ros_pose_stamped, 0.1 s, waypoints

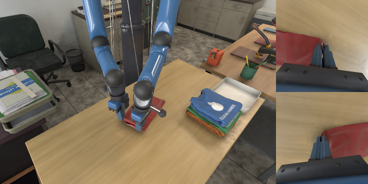R 522 -61 44, 8 5 -99, -84 54 -4, 3. L 581 29 41, 1 -5 -100, 84 -54 4, 9. Base. Camera 1023 3 650, -75 3 -66, 3 100 0
right_pose: {position: {x: 0.5221, y: -0.0609, z: 0.0439}, orientation: {x: -0.478, y: 0.877, z: 0.003, w: 0.050}}
right_gripper: {position: 0.0029}
left_pose: {position: {x: 0.5814, y: 0.0289, z: 0.0409}, orientation: {x: 0.876, y: 0.481, z: -0.006, w: 0.026}}
left_gripper: {position: 0.0092}
base: {forward: 0.0000, left: 0.0000, turn_left: 0.000}

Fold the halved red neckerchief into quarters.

right_pose: {position: {x: 0.4681, y: -0.0350, z: 0.1007}, orientation: {x: -0.440, y: 0.892, z: -0.046, w: 0.089}}
right_gripper: {position: 0.0001}
left_pose: {position: {x: 0.5333, y: 0.0505, z: 0.0978}, orientation: {x: 0.890, y: 0.448, z: 0.013, w: 0.084}}
left_gripper: {position: 0.0052}
base: {forward: -0.0001, left: 0.0000, turn_left: -0.001}
